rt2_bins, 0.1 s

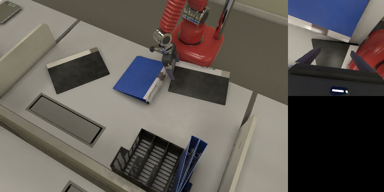R 313 21 74, -13 32 -94, -98 -21 6, 128. Camera 1155 269 1171, -45 -25 -86, -48 88 0

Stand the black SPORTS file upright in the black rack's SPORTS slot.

0 128 129 119 129 127 127 0
